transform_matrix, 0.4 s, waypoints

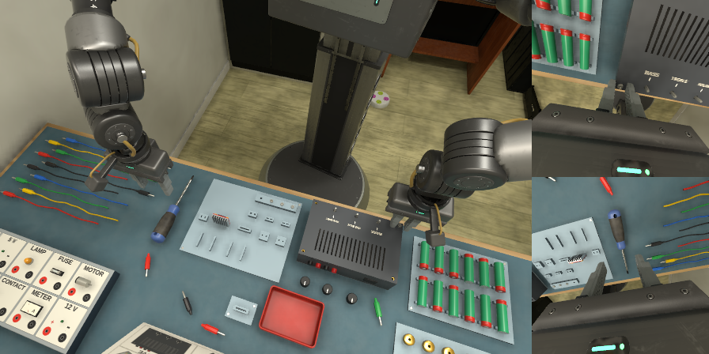R 614 -183 149, 0 0 -100, 20 -98 0, 52. L 397 317 80, 0 0 -100, 20 -98 0, 19. Base. Camera 777 200 719, -45 -28 -85, -50 86 -2
right matrix: 0.979 0.203 0.004 0.614 0.203 -0.979 0.002 -0.183 0.004 -0.001 -1.000 0.149; gripper: 0.052
left matrix: 0.980 0.199 -0.002 0.397 0.199 -0.980 -0.001 0.317 -0.002 0.001 -1.000 0.080; gripper: 0.019
base: 0.000 0.000 0.000

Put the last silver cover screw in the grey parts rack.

right matrix: 0.979 0.203 0.004 0.614 0.203 -0.979 0.001 -0.183 0.004 0.000 -1.000 0.148
left gripper: 0.015
